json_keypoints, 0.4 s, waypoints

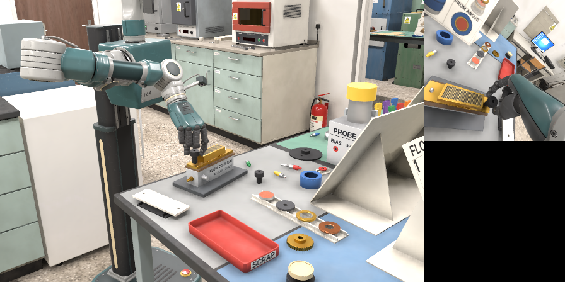R 437 -198 113, 1 0 -100, 93 -36 1, 3, tips 0 34 124, 30 59 125, 7 44 69, -10 41 62, -22 41 55. Base. Camera 1084 -1032 524, -54 77 -34, 82 57 -2
{"arm": {"points": [436.8, -198.2, 233.2, 426.7, -194.1, 113.2, 448.3, -202.5, 113.3], "thumb": [-0.4, 33.7, 124.0], "index": [30.1, 59.4, 125.4], "middle": [6.5, 44.4, 69.4], "ring": [-9.5, 41.3, 62.1], "little": [-21.8, 40.6, 55.5]}, "base": [0.0, 0.0, 0.000]}

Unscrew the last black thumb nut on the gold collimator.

{"arm": {"points": [436.7, -198.5, 232.9, 419.9, -191.8, 112.8, 454.7, -205.4, 113.0], "thumb": [13.5, 23.8, 123.9], "index": [16.2, 69.0, 125.4], "middle": [6.5, 44.4, 69.5], "ring": [-9.5, 41.3, 62.2], "little": [-21.7, 40.6, 55.5]}, "base": [0.0, -0.1, 0.000]}
